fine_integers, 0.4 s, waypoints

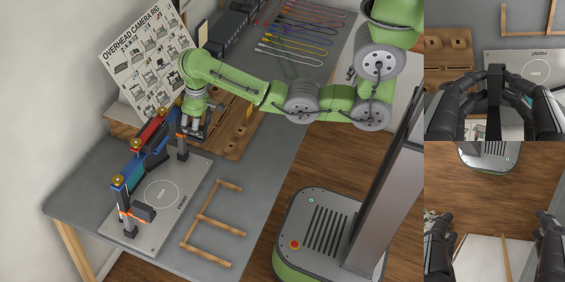R 85 -368 69, 0 0 -100, 98 17 0, 126, tips 18 -74 147, 18 74 147, -18 74 147, -18 -74 147. L 517 274 184, 0 0 -100, 5 100 0, 20, tips 18 17 147, 18 -18 147, -18 -18 147, -18 18 147. Base. Camera 83 1096 1133, 29 -61 -73, -90 -43 0
8450,-36847,6938,-20170,-24035,47,12610,1845,-7385,14667,1842,7367,14673,-1842,7368,14672,-1842,-7369,14672,51740,27428,18420,-726,-31385,-44,1977,1844,1747,14668,1842,-1830,14703,-1842,-1759,14720,-1842,1843,14657,0,0,0

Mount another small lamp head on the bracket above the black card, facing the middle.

8436,-36809,6955,-20111,-24162,59,12610,1845,-7381,14668,1842,7363,14674,-1842,7363,14674,-1842,-7362,14674,51740,27428,19620,-537,-31356,1,3764,1844,2779,14623,1842,-2879,14655,-1842,-2885,14675,-1842,2861,14608,3,-13,0
